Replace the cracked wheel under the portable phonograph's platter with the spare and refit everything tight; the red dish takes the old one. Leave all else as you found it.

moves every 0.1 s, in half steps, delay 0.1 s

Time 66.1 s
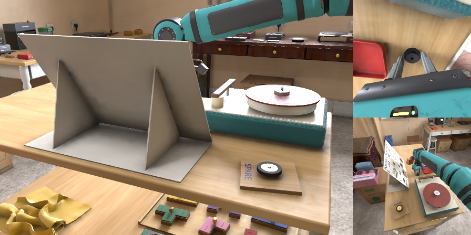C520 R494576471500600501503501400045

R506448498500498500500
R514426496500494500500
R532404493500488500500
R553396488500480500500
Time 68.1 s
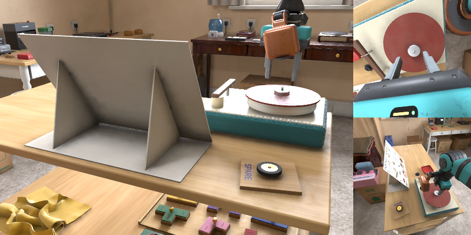C520 R565546454500600500588501452055

hold
hold
R503506501
R501516502
R501528502
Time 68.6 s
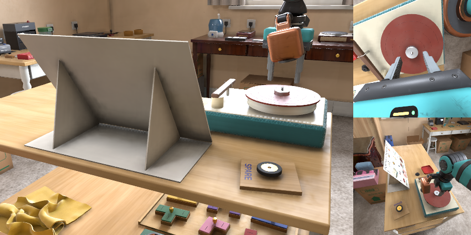C520 R566548454500600500588500452055

R501530502
R503530501
R503524501
R502516499
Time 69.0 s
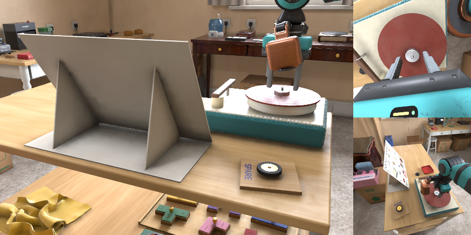C520 R566553454500600500588500452055

R502508499
hold
hold
R502498499500500500460
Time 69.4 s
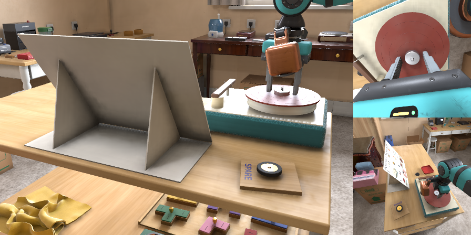C520 R566555454500600500588500452055

R502498499500500500460
R502498499500500500460
R502498499500500500490
R502498499500500500490
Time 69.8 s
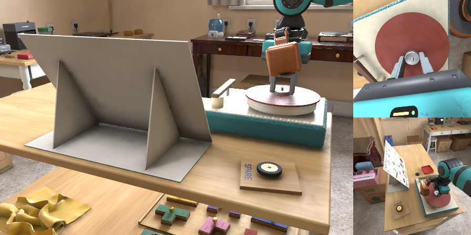C520 R566555454500600500588500452037

R502498499500500500490
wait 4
R502488499
R502478499
R502462499
R503448501
R503436501
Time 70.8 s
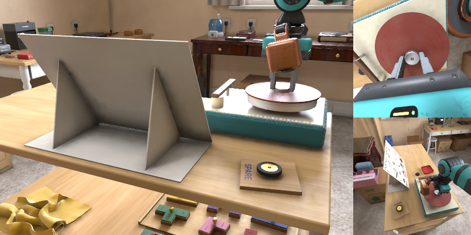C520 R566552454500600500588500452037

R496432502
R473440508
R443452520
R408468532
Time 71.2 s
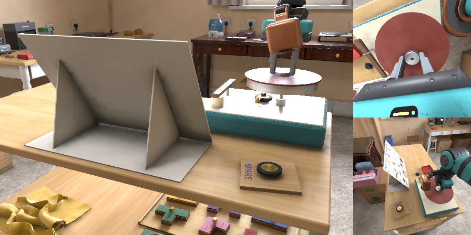C520 R564541455500600500588500452037

R389476538
R379484541
R377486542
R377492542
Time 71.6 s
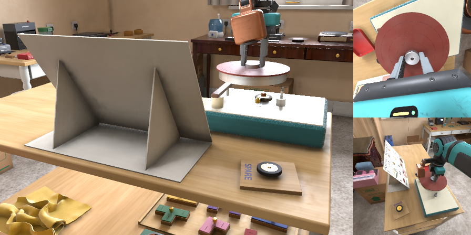C520 R544538461501600500588499452037

R375494543
R375498543
R375500543
R377502542
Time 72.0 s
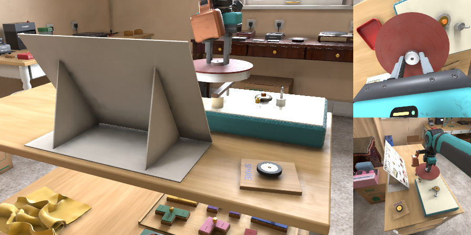C520 R522538469501600500588499452037

R377506542
R377510542
R377514542
R377518542
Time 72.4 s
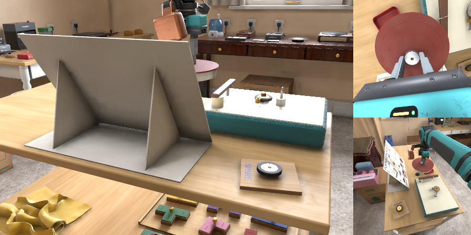C520 R498540477501600500588500452037

R380522543
R382528542
R383534541
R385544540
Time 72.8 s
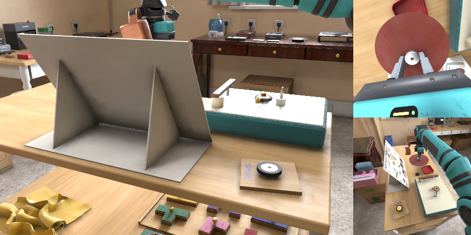C520 R479544484501600500588500452037

R390554537
R402572533
R417584527
R443586520
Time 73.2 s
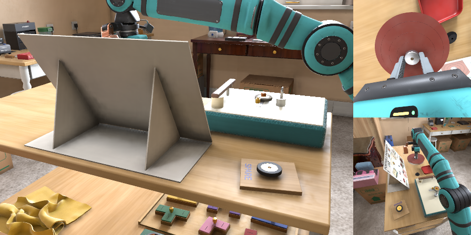C520 R460555490500600500588500452037

R466576512
R487554505
R498534501
R502518499
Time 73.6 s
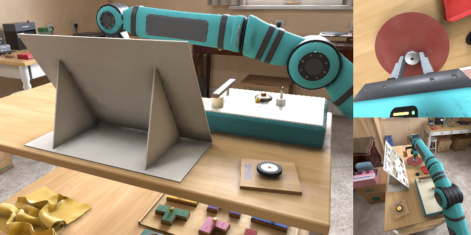C520 R453569493500600500588500452037

R504508500
hold
R504500498500500500518
R502498499
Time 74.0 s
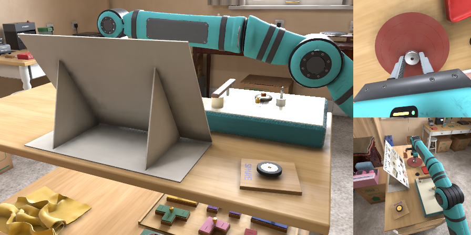C520 R454571493500600500588500452037

hold
hold
hold
hold
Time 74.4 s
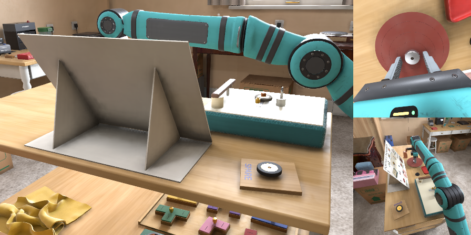C520 R453571493500600500588500452055

R504484498
R505468497
R519446494501498502500
R539432488500496500500
R570426478500494500500
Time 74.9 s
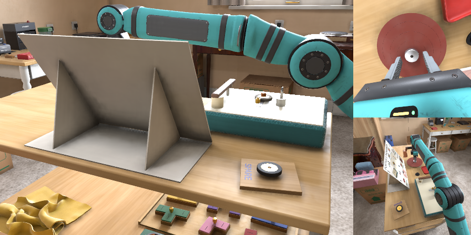C520 R455566492500600500588500453055

R595430470500492500500
R612442464500490500500
R620450462500490500474
R623460460498490501500
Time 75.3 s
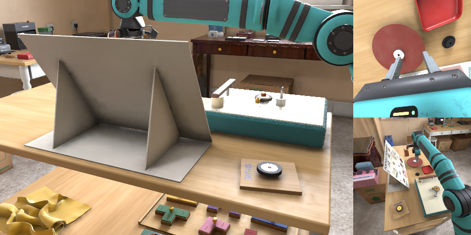C520 R471555487500600501590500457052

R625466460498490501500
R626470459500490500500
R626472459500490500500
R625476457500490500500
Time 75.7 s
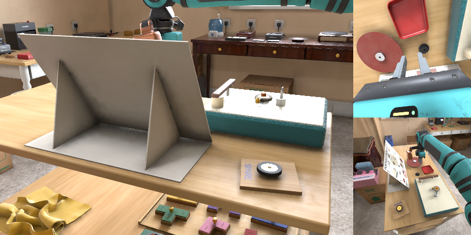C520 R489550481499600500593501462029

R626478459500490500500
R626482459499490498500
R628484459499490498500
R628486459499490498500
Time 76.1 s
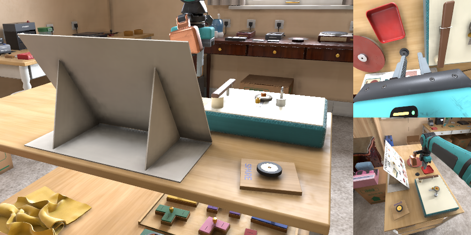C520 R511547474499600501595501468029

R628486459500490500500
R628490459500490500500
R628492459500490500500
R624496460499490498500
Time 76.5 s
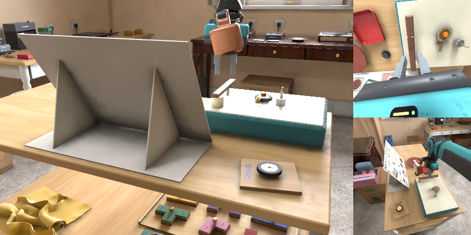C520 R533545467499600501597501474029

R618500462500490498500
R597508469500492498500
R572512476500494500500
R540510486
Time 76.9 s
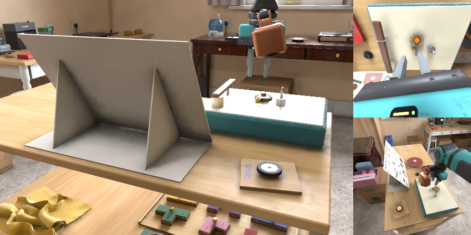C520 R553545460500600501598501480029

hold
R506500499
hold
hold
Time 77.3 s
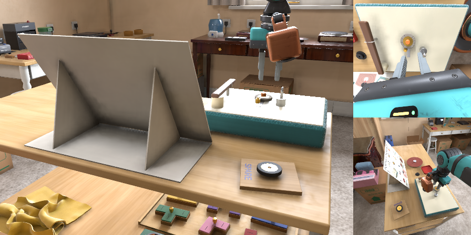C520 R558547459500600501598501481029

R501508518
R499522535
R498544543
R499556537
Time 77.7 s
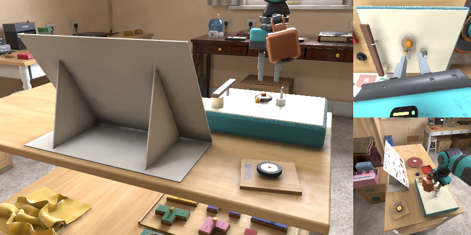C520 R558549461500600501598501481029

R500554522
R502544510500500500500
R500526502
R502514500
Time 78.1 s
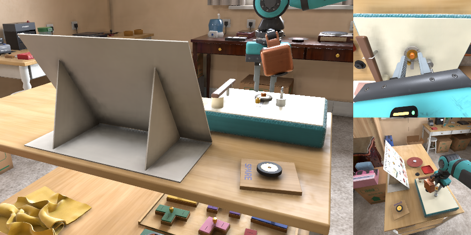C520 R558559466500600500598500481029

R502504500
hold
hold
R502498498500500500470
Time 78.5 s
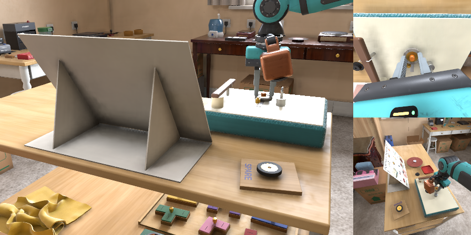C520 R558560466500600500598500481029

hold
hold
R502498500
hold
hold
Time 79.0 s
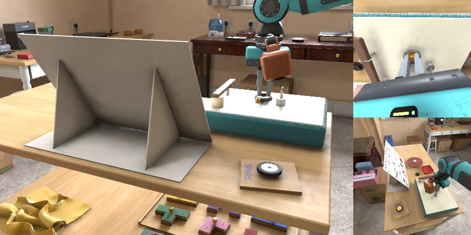C520 R558560466500600500598500481013

R502492500
R502484500
R502474500
R503470504
R506474529
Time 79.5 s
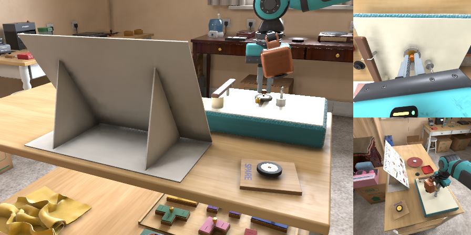C520 R558557466500600500598500481013

R511484555
R511508565
R511532555
R506542531
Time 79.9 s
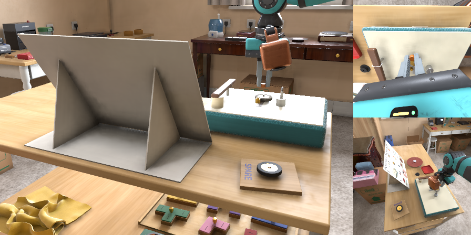C520 R559556475500600500598500481013

R505534513
R502520502500500500500
R502512500
hold
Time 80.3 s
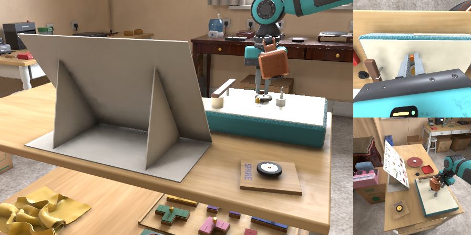C520 R559562478500600500598500481013

R502502500500500500517
hold
hold
hold
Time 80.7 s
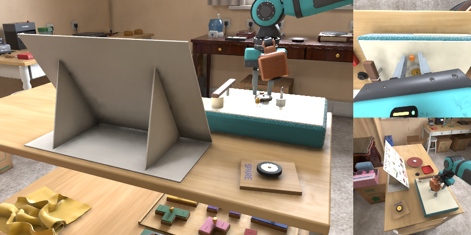C520 R559563478500600500598500481030

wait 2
R500484498
R502470498500500500533
R500460492
R501462484
R495476464
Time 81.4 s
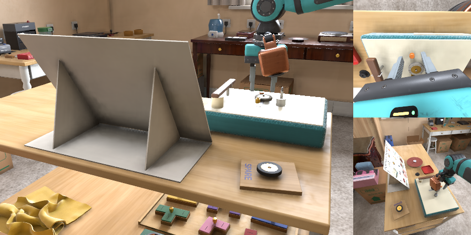C520 R559559477500600500598500481057

R494490446
R493506442
R494516450
R496524470
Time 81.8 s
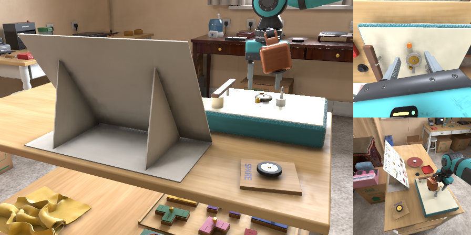C520 R558557470500600500598500481063

R499526486
R501520496
R502512500
hold
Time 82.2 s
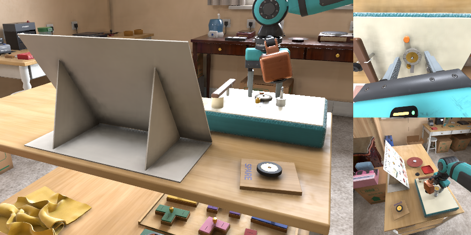C520 R558562466500600500598500481063

hold
hold
R502498500500500500460
R502498500500500500460
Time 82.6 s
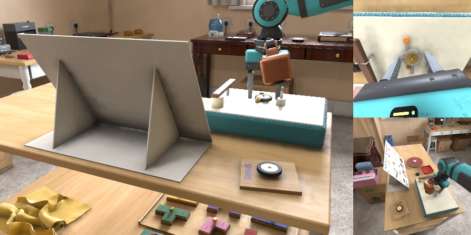C520 R558562466500600500598500481063

R502498500500500500460
R502498500500500500490
R502498500500500500490
R502498500500500500490
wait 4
R502490498
R502480498
R502468500
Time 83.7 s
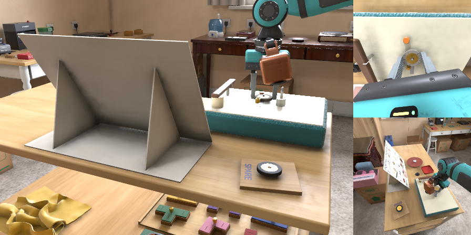C520 R558562466500600500598500481046

R498458502
R485442509
R469432518
R438434536
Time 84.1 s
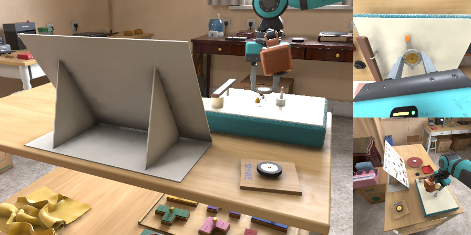C520 R557556467500600500598500481046

R414448553
R394468563
R387484569
R385498569
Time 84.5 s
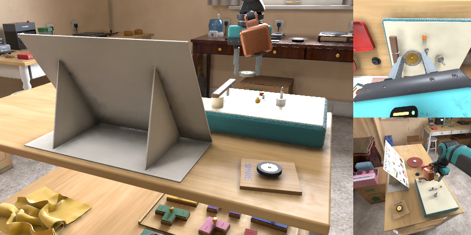C520 R541546476501600499598499481046

R387508569
R388518566
R388528566
R392540565
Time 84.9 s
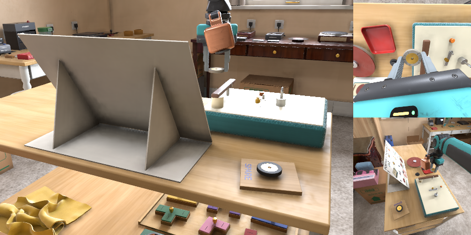C520 R524547486501600499598499481046

R396552563
R409568554
R423578545
R449578530
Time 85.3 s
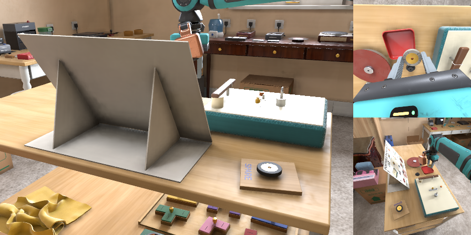C520 R505556497501600499598499481046

R470564516
R489538504
R498516500
hold
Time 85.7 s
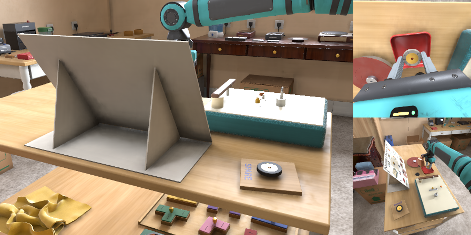C520 R498568502500600500598500481046

hold
hold
R499508496
R499518494
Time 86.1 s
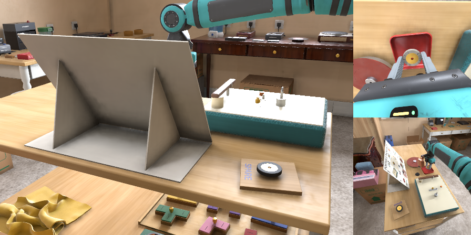C520 R498569502500600500598500481046

R499530494
R499534496
R502532498
R502528498
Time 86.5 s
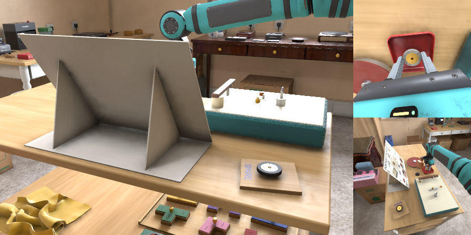C520 R498574501500600500598500481046

R502516498
R502508498500500500514
R502502500
R502500500
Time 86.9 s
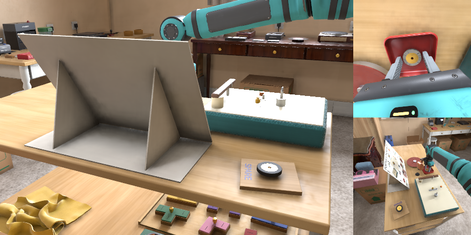C520 R498577501500600500598500481060

hold
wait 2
R502488498500500502503
R502480498
R502468498
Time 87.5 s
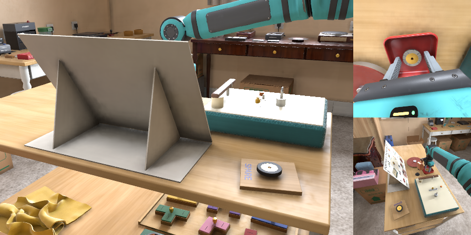C520 R498577501500600500598500481063

R502458498
R505438495
R513418485
R530402466
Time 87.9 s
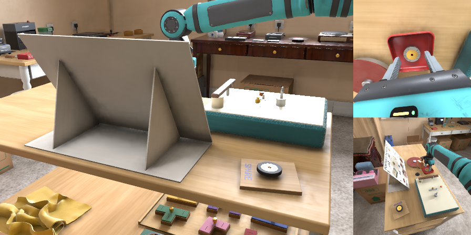C520 R498571501500600500598500481063

R544398445
R559410425
R567424412
R571440401
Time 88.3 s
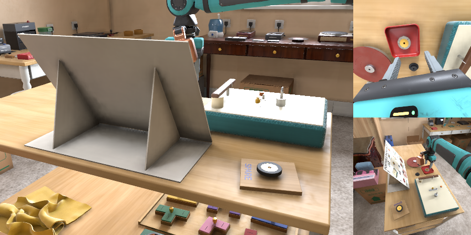C520 R504555493499600500598501481063

R571452393
R572462388
R569472385
R567480381
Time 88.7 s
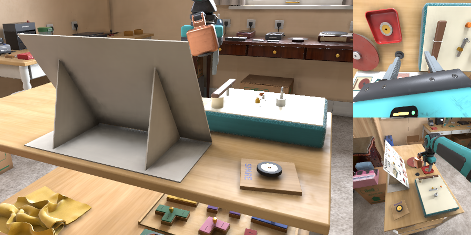C520 R516546475499600500598501481063

R562486380
R558492377
R555496375
R551502374
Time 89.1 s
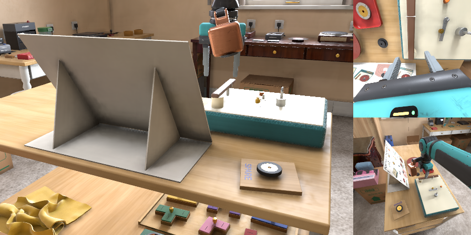C520 R527544454499600500598501481063

R547508373
R542514372
R538518370
R534524371
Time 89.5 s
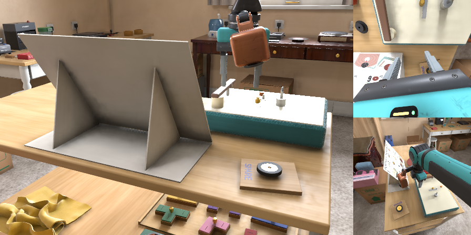C520 R536545430499600501598501481063

R530530372
R525540375
R521550378
R515560387
